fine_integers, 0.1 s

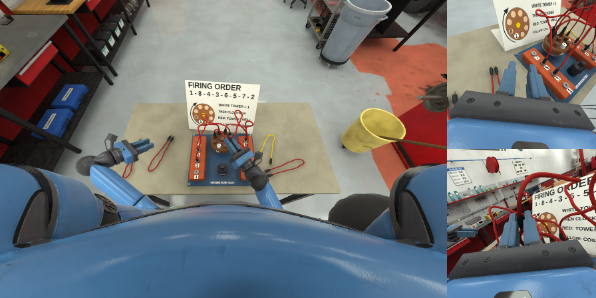R 429 -22 262, 79 58 22, 62 -76 -21, 14. L 431 349 223, 66 -61 -44, -68 -73 0, 23. Base. Head 0 63. Camera 93 0 832, 45 0 -89, 0 -100 0
42857,-2229,26189,-16055,-3359,-18643,1376,43103,34914,22337,22179,-8748,13812,2280,0,0,0,1,10992

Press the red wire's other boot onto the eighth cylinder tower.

44004,-472,24402,-17664,-3223,-18463,0,43129,34934,22321,22179,-8747,13812,2280,16,6,1,4,10991
